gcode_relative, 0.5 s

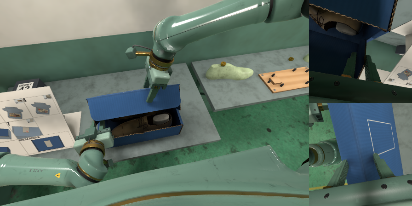R 396 -53 268, -6 31 -95, 100 0 -7, 58. L 361 151 171, 90 3 -43, -6 100 -5, 20. Base. Head -12 57. Camera 94 -14 670, 53 -11 -84, -20 -98 0

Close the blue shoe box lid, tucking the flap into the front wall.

T1 G91 G1 X-0.3 Y0.0 Z0.0 A0.0 B0.0 C0.0 S57.6
T2 G91 G1 X-28.9 Y36.4 Z13.7 A0.0 B0.0 C0.0 S20.2
